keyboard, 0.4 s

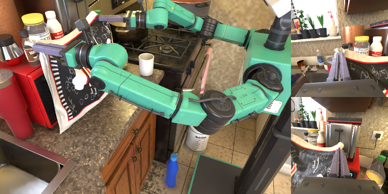R -173 281 860, -100 -1 6, 6 0 100, 2. L -302 265 559, -95 0 31, 31 0 95, 4. Camera 622, 0 62 78, 100 0 0

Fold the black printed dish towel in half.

R> a1 f1 w1 x2 L> a1 f1 w1
